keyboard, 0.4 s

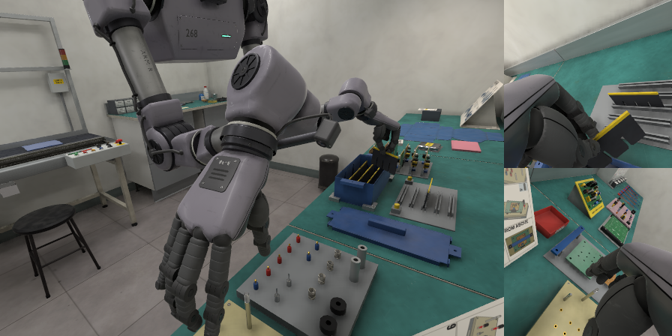R -28 214 215, 0 100 0, -53 0 -85, 96, tips 15 -12 123, 26 105 124, 5 106 125, -16 106 122, -40 102 103. L 414 268 773, 8 100 2, -99 8 -12, 0, tips 15 -41 123, 21 -54 125, 5 -52 125, -12 -43 56, -28 -39 51. Base. Camera 427, -2 36 93, 100 6 0

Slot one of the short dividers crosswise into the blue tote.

L> a20 f2 w8 q15
